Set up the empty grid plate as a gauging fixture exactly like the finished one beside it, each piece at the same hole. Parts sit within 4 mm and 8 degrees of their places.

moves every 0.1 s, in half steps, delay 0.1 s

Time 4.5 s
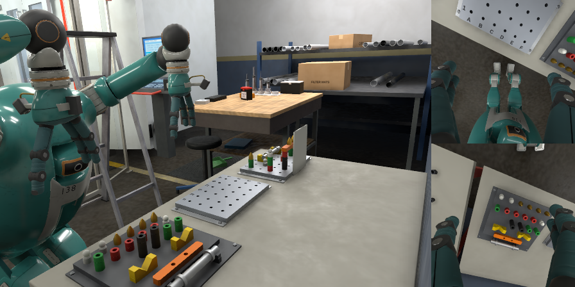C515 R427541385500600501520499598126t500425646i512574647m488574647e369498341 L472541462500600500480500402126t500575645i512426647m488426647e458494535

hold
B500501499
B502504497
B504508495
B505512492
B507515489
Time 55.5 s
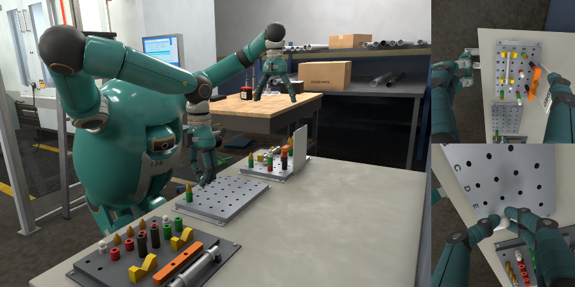C515 R487573445500600500565500424005t500488645i512510647m488511647e426488412 L553535545500600500581500441126t500575645i512426647m488426647e532498614

R503524503500502500500
R500512500
R500504500501500498500
hold
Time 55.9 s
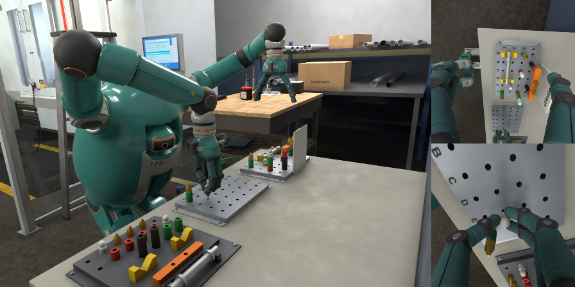C515 R488579447500600500563500422005t500488645i512510647m488511647e430491412 L553535545500600500581500441126t500575645i512426647m488426647e532498614

hold
R498504499
R497508501
R497510501
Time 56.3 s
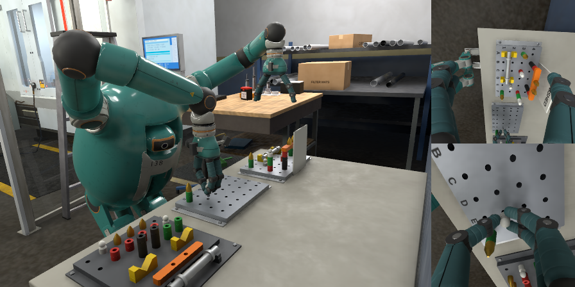C515 R488580447500600500563500423005t500488645i512510647m488511647e430491412 L553535545500600500581500441126t500575645i512426647m488426647e532498614

R500510500
R500510500
R500510500
R498510499
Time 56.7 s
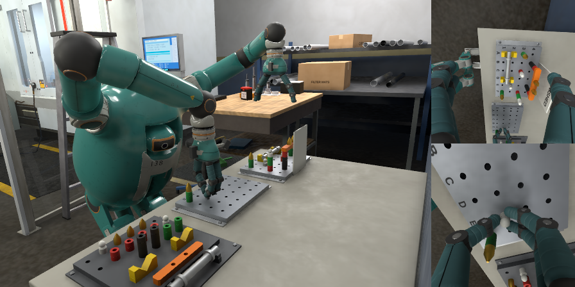C515 R488582447501600500563500423005t500488645i512510647m488511647e431492412 L553535545500600500581500441126t500575645i512426647m488426647e532498614

R500510500
hold
hold
hold
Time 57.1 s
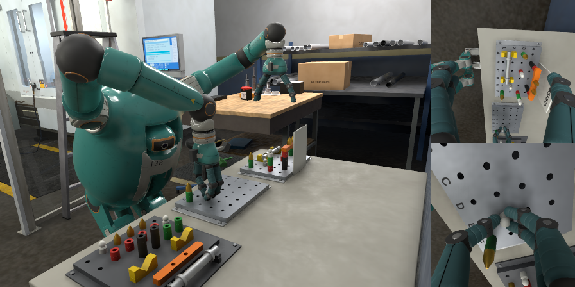C515 R488584447500600500563500423005t500488645i512510647m488511646e431493412 L553535545500600500581500441126t500575645i512426647m488426647e532498614

Rt500504498i500496499m500497499
Rt500500499i500499500m500499500
Rt500498500i500502500m500501500
Rt500498500i500503500m500503500
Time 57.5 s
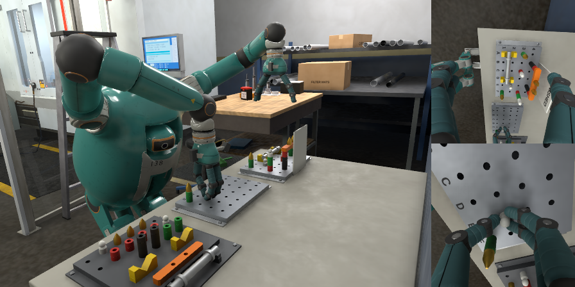C515 R488584447500600500563500423007t500487645i512510647m488511647e431493412 L553535545500600500581500441126t500575645i512426647m488426647e532498614

Rt500497500i500504500m500504500
Rt500494500i500508500m500507500
Rt500495500
Rt500497500m500503500
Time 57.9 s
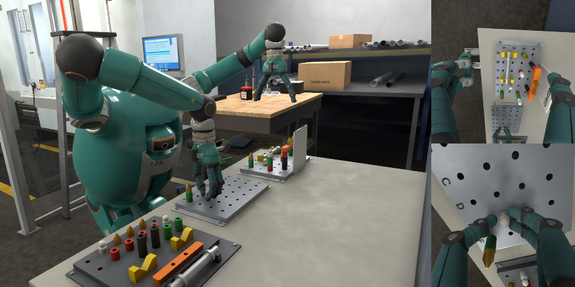C515 R488584447500600500563500423017t500482645i512516647m488517647e431493412 L553535545500600500581500441126t500575645i512426647m488426647e532498614

Ri500502500
hold
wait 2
R500484500
R498464499
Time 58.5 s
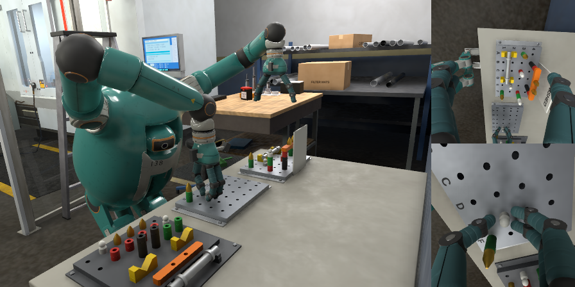C515 R488583447500600500563500423021t500480645i512519647m488518647e431493412 L553535545500600500581500441126t500575645i512426647m488426647e532498614

R493446490500502500500
R484436478499506502500e457474499
R468438453499508502500e432480490
R452448431500510500500e413498479
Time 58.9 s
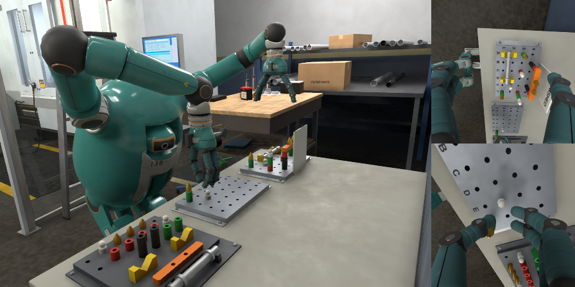C515 R486571444500600500561499421021t500480645i512519647m488518647e425488411 L553535545500600500581500441126t500575645i512426647m488426647e533498614

R441464420502510501500e406510476
R439476414502508501500e409520479
R440488413499510502500e413526484
R438496412497510501500e415528489
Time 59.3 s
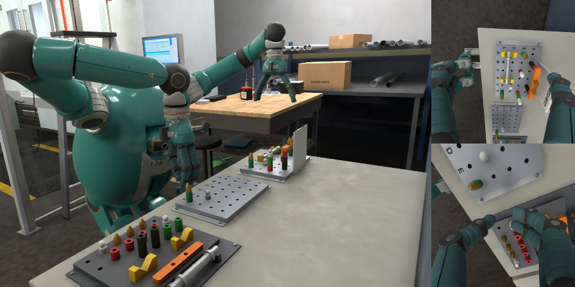C515 R473564426501600501556500417021t500480645i512519647m488518647e404490407 L553535545500600500581500441126t500575645i512426647m488426647e532498614

R438502412499508502500
R438508412499510502500
R438516412499510502500
R439520414499510502500
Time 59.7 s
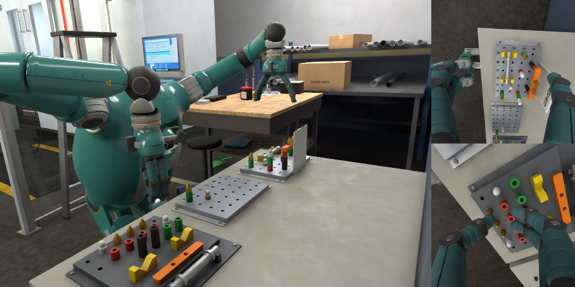C515 R459565406500600500549500413021t500480645i512519647m488518647e387497405 L553535545500600500581500441126t500575645i512426647m488426647e532498614

R440530417499508502500
R445540421498508499500
R459548440498508499500
R475550463497506501500
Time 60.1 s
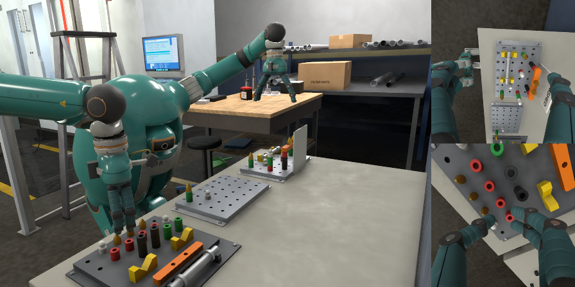C515 R446574388500600501543500410021t500480645i512519647m488518647e374506406 L553535545500600500581500441126t500575645i512426647m488426647e533498614

R488540484
R497524497
R499512502500500500500
hold
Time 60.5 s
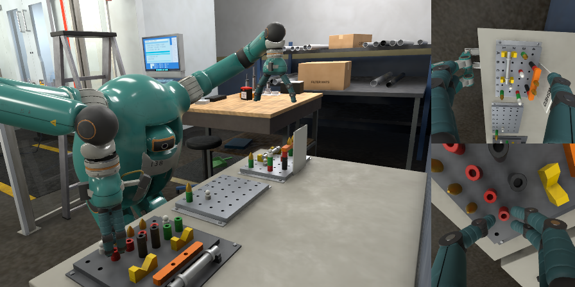C515 R444580386500600500542500409021t500480645i512519647m488518647e374507406 L553535545500600500581500441126t500575645i512426647m488426647e533498614

hold
hold
R502508501
R502516501
R500514500
